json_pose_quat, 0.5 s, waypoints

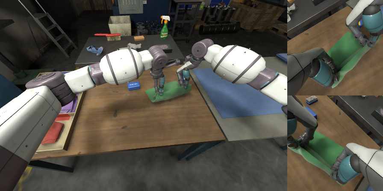R 693 -328 883, -51 -8 -86, 80 31 -50, 0, tips 22 42 154, 29 61 154, 6 61 153. L 649 -159 881, -50 -9 -86, -86 3 50, 1, tips 24 -49 152, 30 -71 155, 5 -69 153. Base. Head -6 50. Camera 205 -8 1407, 63 -6 -77, -10 -100 0
{"right": {"position": [0.693, -0.328, 0.883], "rotation": [0.191, -0.556, -0.787, 0.186], "gripper": 0.000, "thumb": [0.022, 0.042, 0.154], "index": [0.029, 0.061, 0.154], "middle": [0.006, 0.061, 0.153]}, "left": {"position": [0.649, -0.159, 0.881], "rotation": [0.216, 0.678, -0.686, -0.152], "gripper": 0.001, "thumb": [0.024, -0.049, 0.152], "index": [0.030, -0.071, 0.155], "middle": [0.005, -0.069, 0.153]}, "base": [0.000, 0.000, 0.000], "head": [-0.099, 0.881]}

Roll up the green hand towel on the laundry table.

{"right": {"position": [0.710, -0.326, 0.876], "rotation": [0.225, -0.549, -0.774, 0.222], "thumb": [0.025, 0.075, 0.141], "index": [0.029, 0.042, 0.146], "middle": [0.006, 0.055, 0.150]}, "left": {"position": [0.670, -0.156, 0.877], "rotation": [0.259, 0.667, -0.674, -0.184], "gripper": 0.000, "thumb": [0.025, -0.072, 0.142], "index": [0.029, -0.053, 0.147], "middle": [0.006, -0.063, 0.150]}}
